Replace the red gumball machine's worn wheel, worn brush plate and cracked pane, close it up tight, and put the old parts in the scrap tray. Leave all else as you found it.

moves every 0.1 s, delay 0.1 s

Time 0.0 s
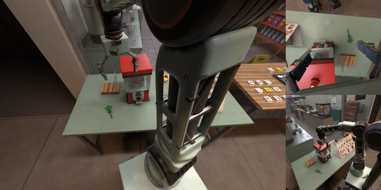C549 R472588357500600500408500460138e512503280

hold
R500498500
R500492500e500493500
R500485500e500484500
R500479500e500479500
R500475500e500479500
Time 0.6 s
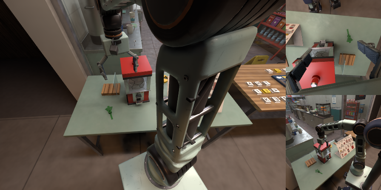C549 R472588357500600500408500460138e512503279

R500475500e500479500
R500477500e500479500
R500479500e500479500
R500480500e500480500
R500481500e500480500
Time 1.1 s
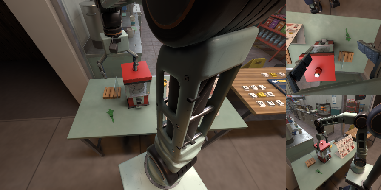C549 R472586357500600500408500460138e512503279

R500481500e500480500
R500481500e500479500
R500480500e500479500
R500482500e500480500
R500485500e500480501
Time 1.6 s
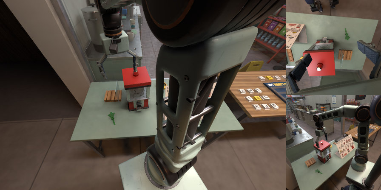C549 R472587357500600500408500460138e512503279

R500493500e500487501
Re500496500
R500500500
hold
hold
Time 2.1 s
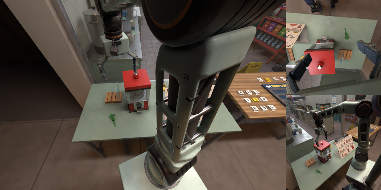C549 R472588357500600500408500460138e512503280

hold
B500498500
B499492500
B498484500
B497477500
B496472500
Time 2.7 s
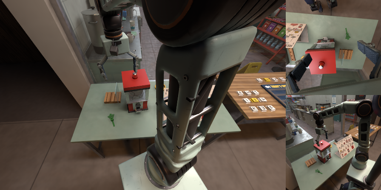C549 R472588357500600500408500460138e514503280

B496469500
B496468500
B496467500
B496469500
B496472500
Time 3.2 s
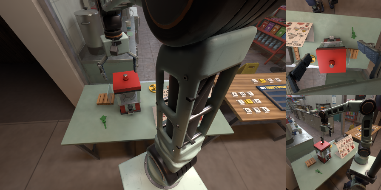C549 R472588357500600500408500460138e514503280

B497477500
B498483500
B499490500
hold
hold
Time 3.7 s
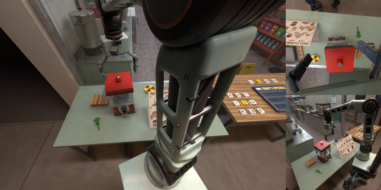C549 R472588357500600500408500460138e512503279

B500499500
B499497500
B499496500
B499496500
B500495500
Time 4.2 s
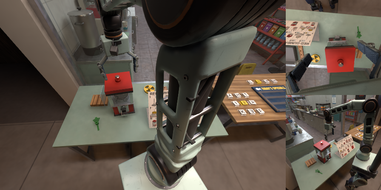C549 R472588357500600500408500460138e512503280

B499494500
B499493500
B499492500
B499491500
B499491500
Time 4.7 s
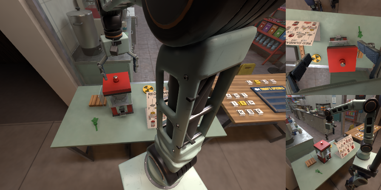C549 R472588357500600500408500460138e513503280

B499491500
B499491500
B499490500
B498490500
B498490500
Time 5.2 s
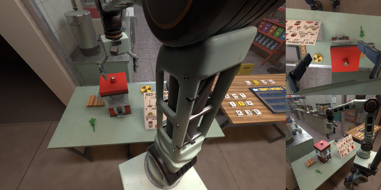C549 R472588357500600500408500460138e513503280

B499489500
B499489500
B499489500
B498489500
B498490500
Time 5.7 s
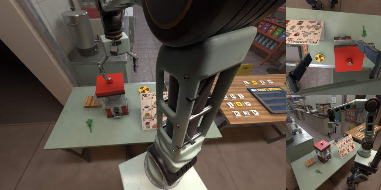C549 R472588357500600500408500460138e512503280

B499490500
B499491500
B499491500
B499491500
B499492500
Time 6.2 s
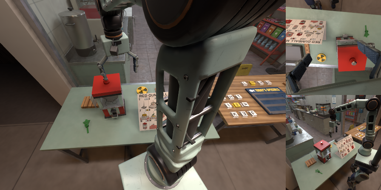C549 R472588357500600500408500460138e512503280

B499492500
B499493500
B499494500
B499495500
B499495500
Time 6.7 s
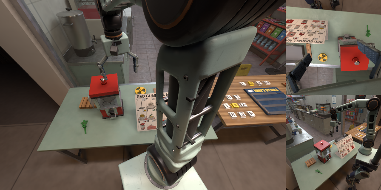C549 R472588357500600500408500460138e512503280

B500496500
B500497500
hold
hold
hold
